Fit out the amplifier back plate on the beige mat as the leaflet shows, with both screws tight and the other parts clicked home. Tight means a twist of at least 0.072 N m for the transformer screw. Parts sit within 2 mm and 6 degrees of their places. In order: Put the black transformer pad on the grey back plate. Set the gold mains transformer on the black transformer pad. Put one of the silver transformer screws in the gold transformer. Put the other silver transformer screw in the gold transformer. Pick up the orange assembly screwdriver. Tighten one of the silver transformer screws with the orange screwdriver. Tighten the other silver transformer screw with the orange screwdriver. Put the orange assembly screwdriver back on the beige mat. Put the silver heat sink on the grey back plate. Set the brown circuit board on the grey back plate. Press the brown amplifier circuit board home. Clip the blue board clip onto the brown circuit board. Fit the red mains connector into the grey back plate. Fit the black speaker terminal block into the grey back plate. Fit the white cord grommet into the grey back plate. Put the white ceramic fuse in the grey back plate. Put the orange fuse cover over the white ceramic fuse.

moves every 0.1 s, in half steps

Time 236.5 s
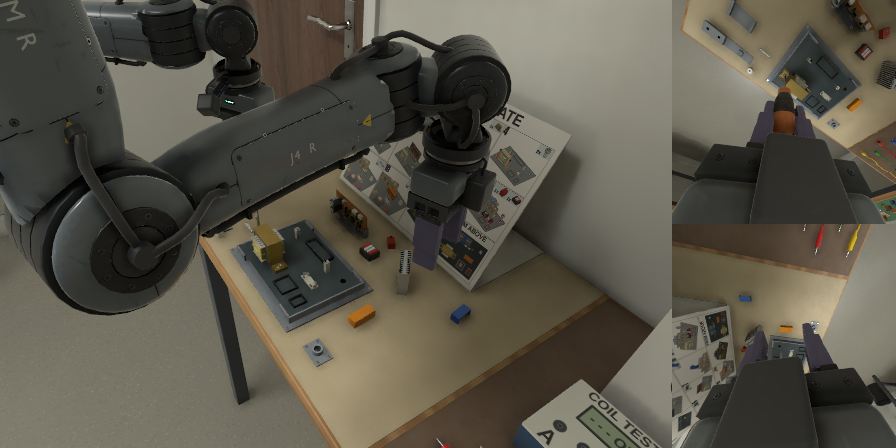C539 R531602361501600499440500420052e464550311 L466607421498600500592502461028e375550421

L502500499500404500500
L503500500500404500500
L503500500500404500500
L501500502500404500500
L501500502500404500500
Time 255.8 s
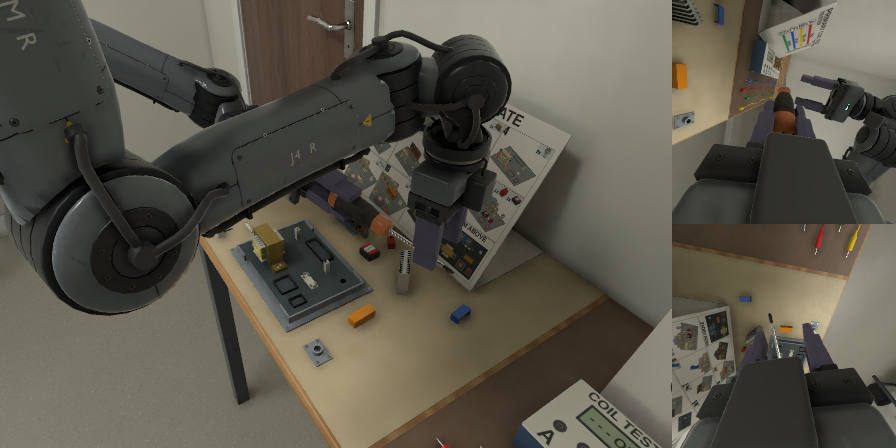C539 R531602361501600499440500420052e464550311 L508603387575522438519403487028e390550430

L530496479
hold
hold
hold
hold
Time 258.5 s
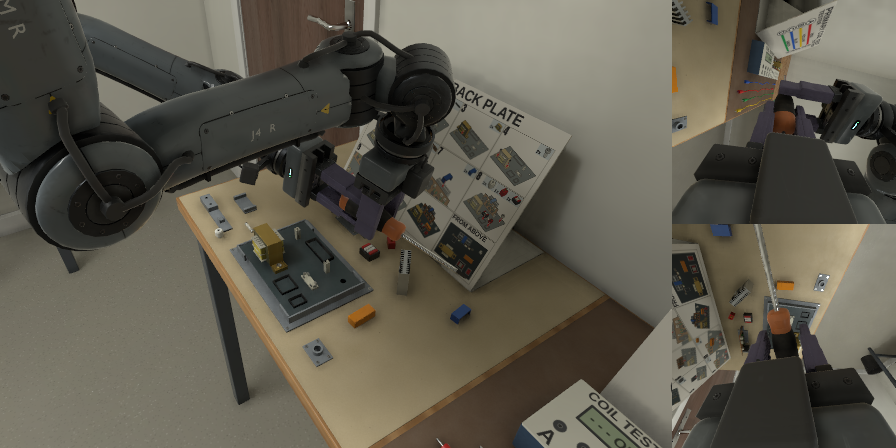C539 R514607381485598512440501420037e453550327 L511603385575523438519403487028e393550429

hold
R500500500500500500492
hold
hold
hold
R500500500500500500492
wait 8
L500500500500500500522
hold
hold
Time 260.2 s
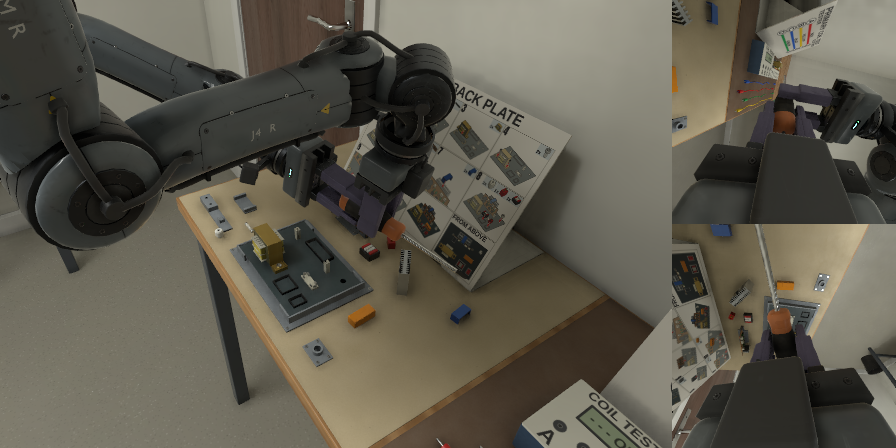C539 R514607381485598512440501420032e453550327 L511603385575523438519403487028e394550429

hold
hold
hold
hold
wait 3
L482494513
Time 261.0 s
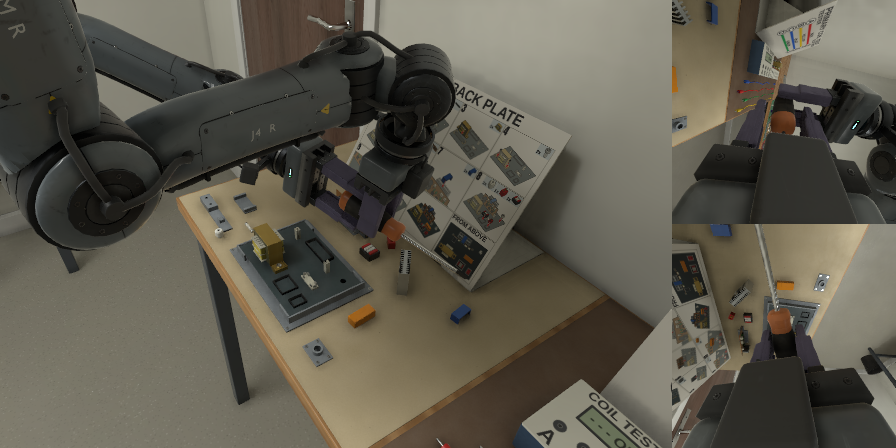C539 R514607381485598512440501420032e453550327 L511602385575523438519403487050e394550429

L464488529
L447488546
R502500499 L444488554502498499470
R512502492 L457494551510494502500
R521504484500498500500 L474500547521490506500
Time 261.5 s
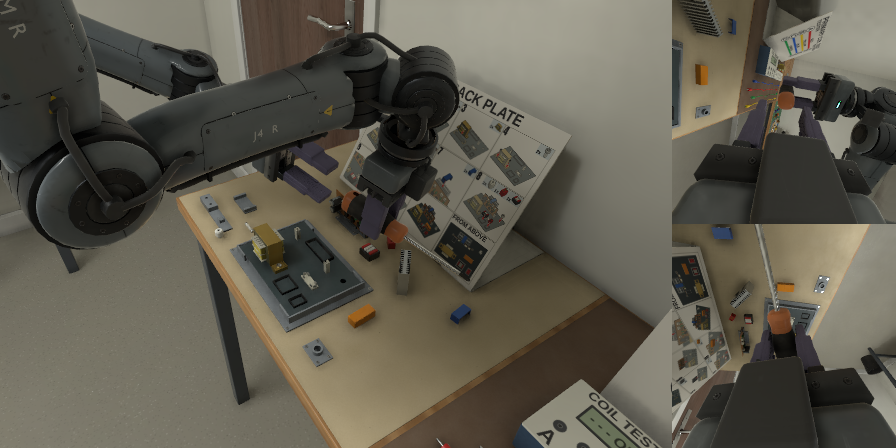C539 R515608380485598512440501420032e454550327 L498600398576528442521404482040e379549434

R520506480499488498500 L484502546527486506500
R509510476499478498500 L486502547528484507500
R500510476500472497500 L486502547529484509500
R500508479502470496500 L488500547528484507500
R500510482500470497500 L486502547528484507500
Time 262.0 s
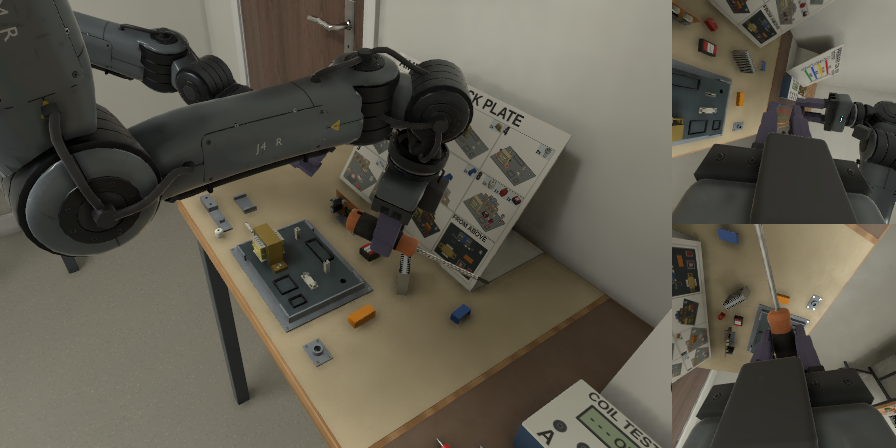C539 R517610374485598509458502410032e454551326 L495600410581545461531412463020e367547434

R500512482500470497500 L486502547529484506500
R500512479499470496500 L485500550529484506500
R497510479499470496500 L482498553529486509500
R498510480502470496500 L480498550526492512500
R500510482502470496500 L481498546522500516500
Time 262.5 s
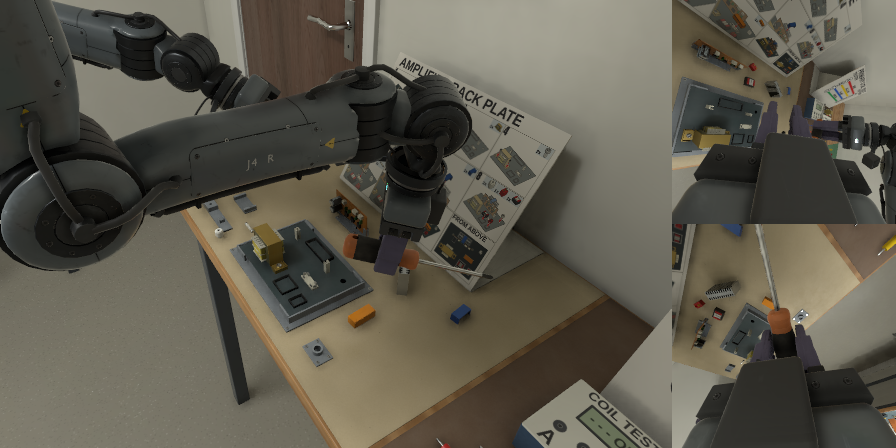C539 R517613368486599505489503401032e452551322 L489600424579560486544430444020e359545433

R500510479500470497500 L484500543517508520500
R500508479500470497500 L486502542514514522500
R501508480500470497500 L486502542513518524500
R498512480500470497500 L486502542512520526500
R500512479500470497500 L487502543512518526500
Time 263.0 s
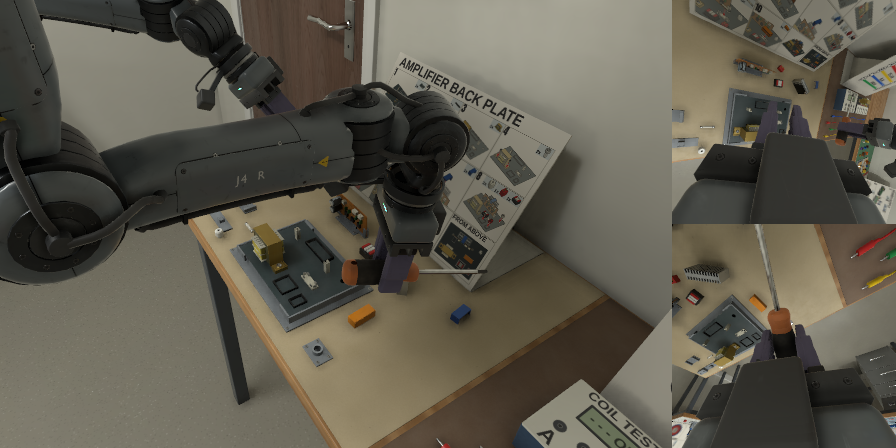C539 R517617362488599501518503402032e450551319 L485601436561578486548449428020e363544446

R501510477502470496500 L486502544511518525500
R500508479502468496500 L486502542511518525500
R498510480499468496500 L484500543512518526500
R500510482499470496500 L486498542512520526500
R500510482500470497500 L486498542512520526500
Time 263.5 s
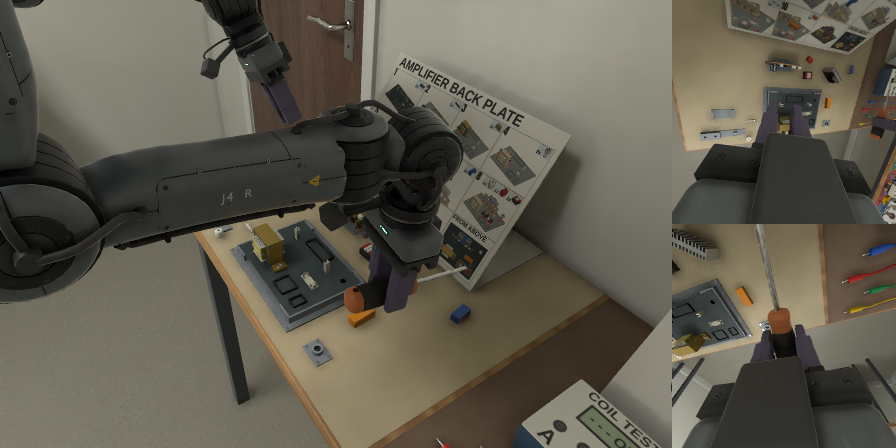C539 R518619357491600498547502412032e447551314 L481601448538591487544470415020e376541458

R498510480500470497500 L484498543512518526500e563484541
R498510480502470496500 L486498542512518526500e565474550
R500510482502470496500 L487498543512520526500e566466551
R500508482500472497500 L487496543512520526500e566462551
R501506483500476497500 L487494540511518525500e565440568
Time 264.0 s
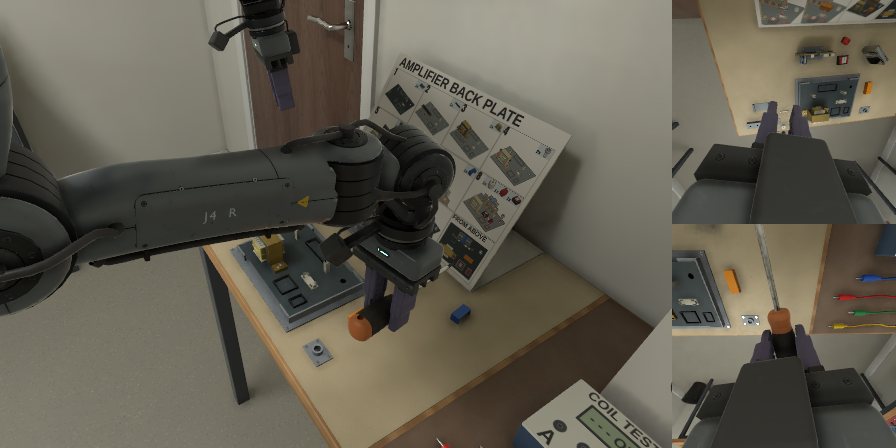C539 R518622351495600497570501429032e445550310 L477600460514599495532490406020e393534470

R501504489502482499500 L486496542511518525500e564420579
R499502496500490500500 L484496543511514522500e554426562
L487498530507510517500e543448537
L493498514e524472519
hold
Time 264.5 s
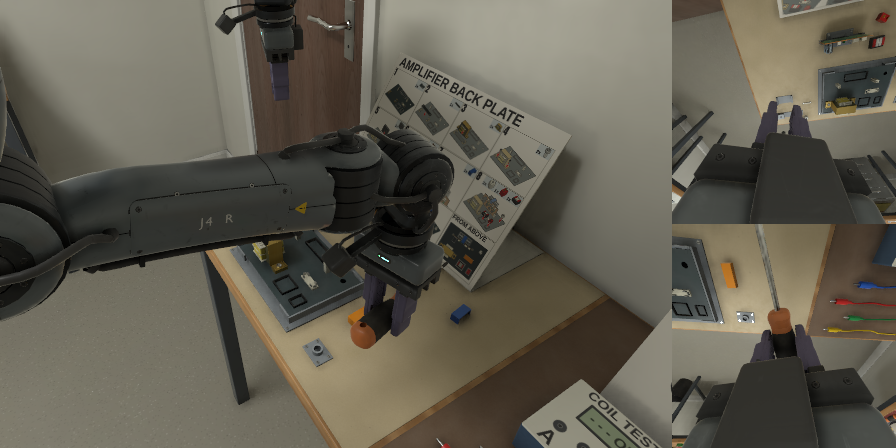C539 R518622350496600496575501433032e444550309 L474599468499600501523501403020e405518484

hold
R500500500
hold
hold
R500502500 L500504500
R500512500e498512501 L500514500e502512499
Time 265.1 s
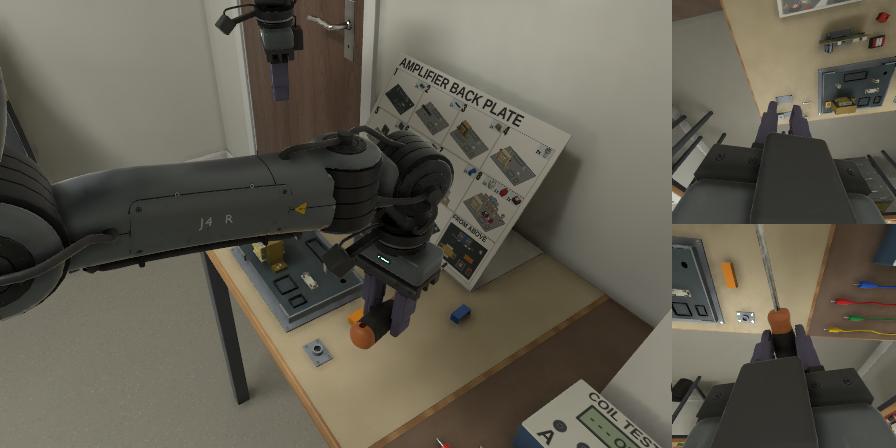C539 R518623350496600496575501433032e444550309 L475600468499600501523501403020e405518484

R500528500e498528501 L499528498e503528500
R500540500e498540501 L499540498e502540499
R500548500e498542501 L500548500e502544496
R500550500e498540501 L501552502e502544496
R500544500e498540501 L501546502e502540499
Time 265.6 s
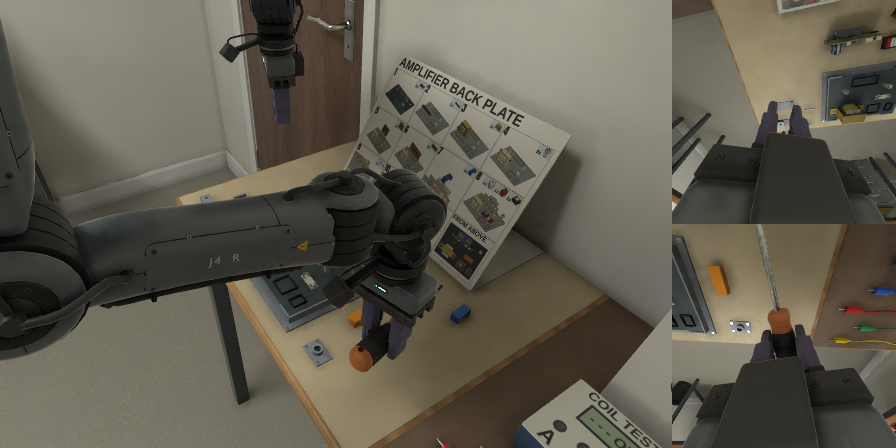C539 R518636350496600496575501433032e444560310 L474612468499600501523501403020e405528484

R500538500e498540501 L500538500e503540500
R501536502e499540498 L500536500e501540502
R500540500e499540498 L500540500e502540499
R502538499e497538500 L500538500e502540499
R498536501e497538500 L500536500e503538500
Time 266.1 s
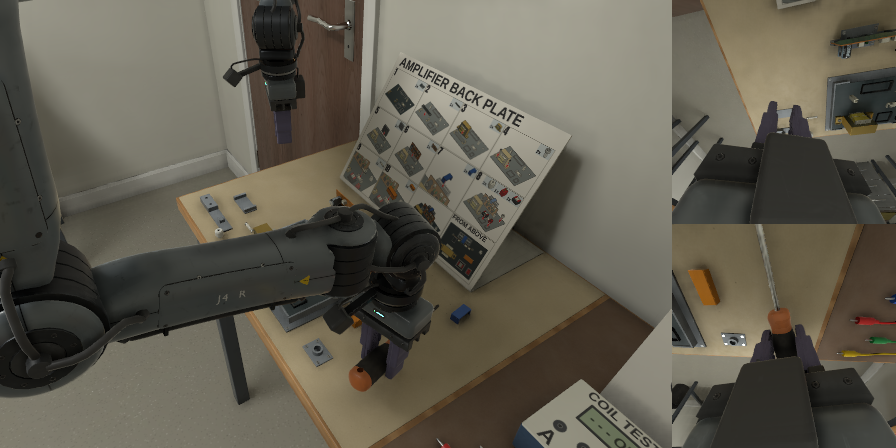C539 R518646350496600497575501433032e444571310 L474623468499600501523501403020e405540484

R500538500e499540498 L500538500e503538500
R500538500e499540498 L500538500e503540500
R500528500e497540497 L500528500e501536502
R500514500e497526497 L500514500e503522503
hold
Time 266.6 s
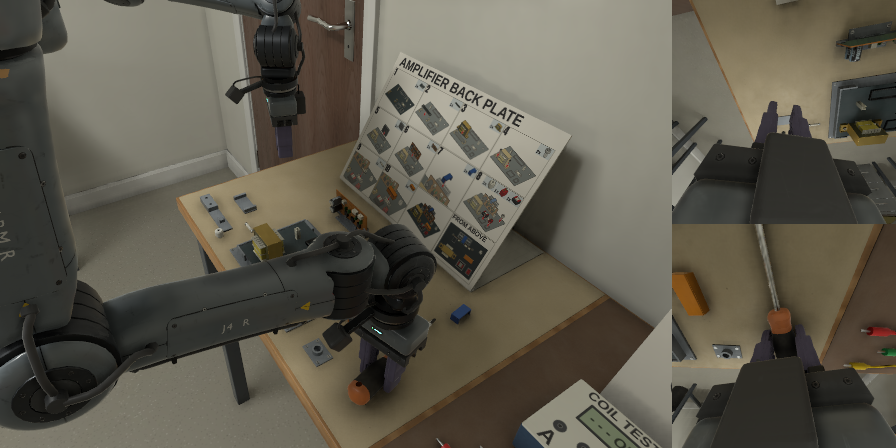C539 R518654350496600496575501433032e444581309 L474630468499600501523501403020e405549485

hold
hold
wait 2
R500502500
R500504500
R500506500
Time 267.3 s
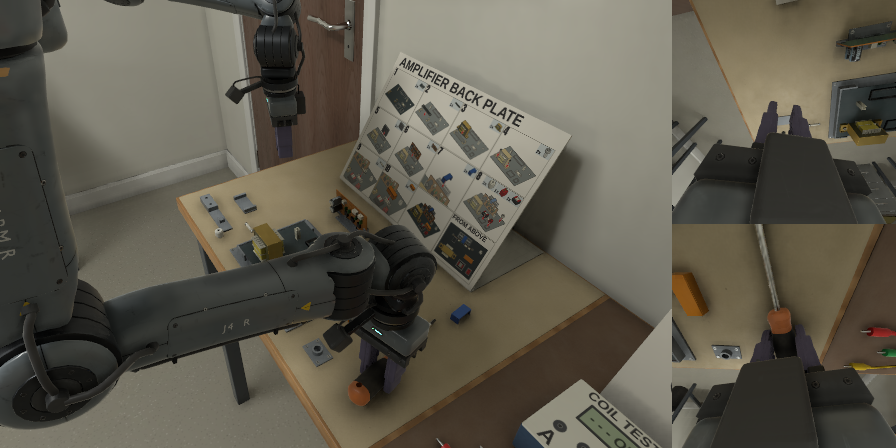C539 R518654350496600496575501433032e444581309 L474630468499600501523501403020e405549485

R501506502
R501506502
R500506500
R500504500
R500502500
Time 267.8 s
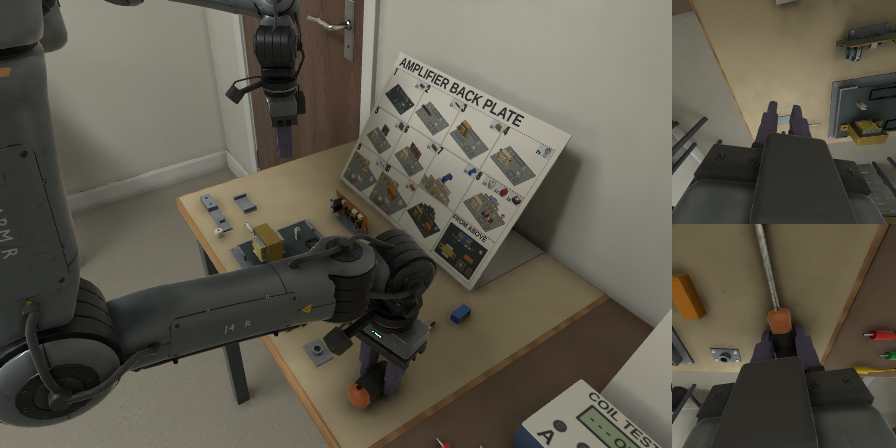C539 R518656350496600496575501433032e444581310 L474630468499600501523501403020e405549485

hold
R500502500
hold
R500502500
hold
R500502500
hold
R500500500
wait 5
R500500500500500500520
hold
hold
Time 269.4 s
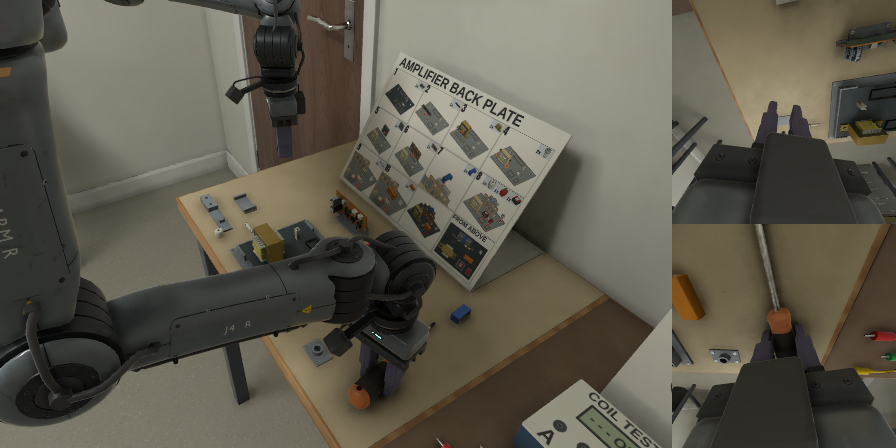C539 R518656350496600496575501433032e444581310 L474630468499600501523501403020e405549485

hold
hold
hold
hold
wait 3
R498482501
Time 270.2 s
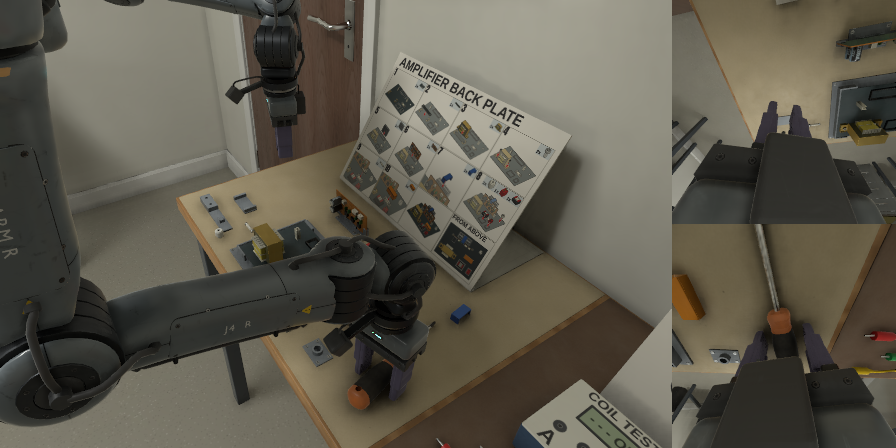C539 R518656350496600496575501433052e444581310 L474630468499600501523501403020e405549485

R498462504500500500526
R501448507500502500500
R505442514500506500500
R509456529502516499500
R513474542500526497500
